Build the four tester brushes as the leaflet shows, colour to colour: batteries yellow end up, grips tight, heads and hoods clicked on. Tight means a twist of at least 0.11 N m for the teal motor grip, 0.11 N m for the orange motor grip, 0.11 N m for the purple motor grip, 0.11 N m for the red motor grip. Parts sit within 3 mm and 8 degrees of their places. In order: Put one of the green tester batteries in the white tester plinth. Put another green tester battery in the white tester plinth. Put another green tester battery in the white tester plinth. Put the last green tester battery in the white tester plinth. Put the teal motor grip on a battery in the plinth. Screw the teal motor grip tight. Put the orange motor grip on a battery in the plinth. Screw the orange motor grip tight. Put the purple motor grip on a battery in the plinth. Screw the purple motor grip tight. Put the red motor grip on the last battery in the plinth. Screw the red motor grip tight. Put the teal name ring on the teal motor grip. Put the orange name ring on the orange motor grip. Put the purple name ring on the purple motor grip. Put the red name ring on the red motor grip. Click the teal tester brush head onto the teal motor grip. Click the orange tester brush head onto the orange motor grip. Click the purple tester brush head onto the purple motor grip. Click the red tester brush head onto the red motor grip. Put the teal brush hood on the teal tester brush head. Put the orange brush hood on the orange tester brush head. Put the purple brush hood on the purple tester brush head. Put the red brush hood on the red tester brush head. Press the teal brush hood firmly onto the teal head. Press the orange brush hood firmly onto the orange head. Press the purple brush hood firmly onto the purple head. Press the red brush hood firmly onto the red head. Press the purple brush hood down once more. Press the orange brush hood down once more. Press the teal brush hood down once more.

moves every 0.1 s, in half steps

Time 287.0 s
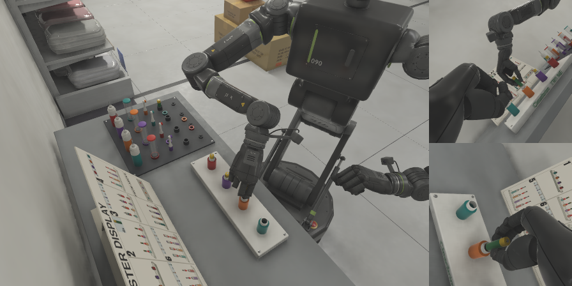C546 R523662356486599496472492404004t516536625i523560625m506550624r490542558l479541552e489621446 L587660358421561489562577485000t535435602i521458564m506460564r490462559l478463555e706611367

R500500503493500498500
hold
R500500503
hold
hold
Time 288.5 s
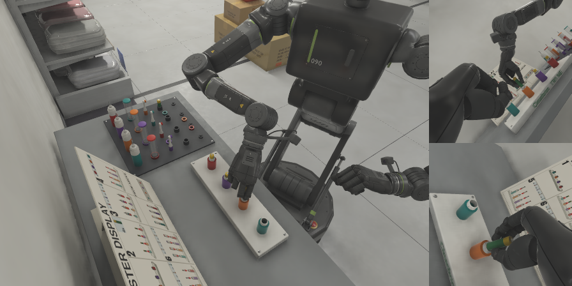C546 R523664356487599492472489405002t514538624i524560625m506549623r490543557l478542552e489622448 L587660358421561489562577484000t535435602i521458564m506460564r490462559l478463555e706611367

Rt504513496m500497499
Ri498489497r500500499
Ri498489496
Rm499498499
hold
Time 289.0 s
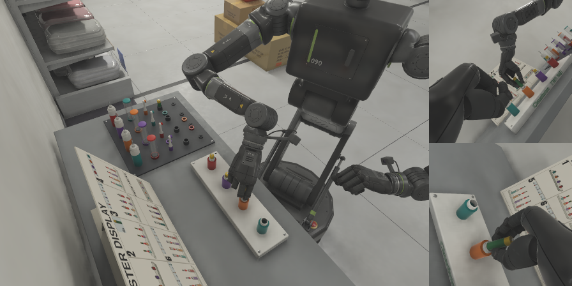C546 R523664356487599492472489405001t514538624i523560625m506549623r490543556l478542551e489623448 L587660358421561489562577484000t535435602i521458564m506460564r490462559l478463555e706611367

R503504503
R503500503
R501496502e497492497
R501496502t505511496
R500494503
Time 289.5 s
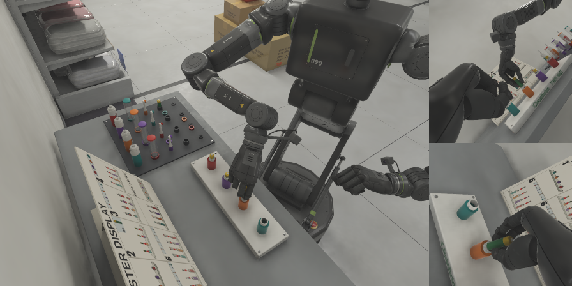C546 R523664356487599493472489405001t515538624i523560626m505548623r490543556l478542551e489622447 L587660358421561489562577485000t535435602i521458564m506460564r490462559l478463555e706611367

R497494503
hold
hold
hold
R500498503500500503500
R501498502501500507500
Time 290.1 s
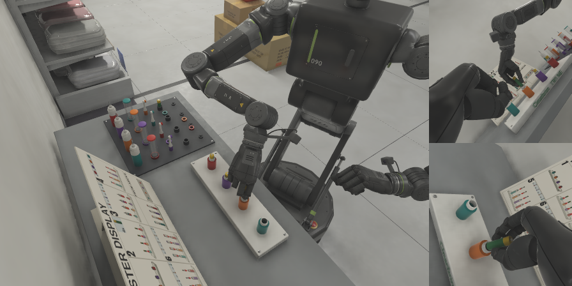C546 R523663356487599493472489405001t515538624i523560626m505548623r490543556l478542551e489621448 L587660358422561489562577484000t535435602i521458564m506460564r490462559l478463555e706611367

R501498502499500508500
R500498500499500508500
R500500500499500508500
R500500500499500508500
hold
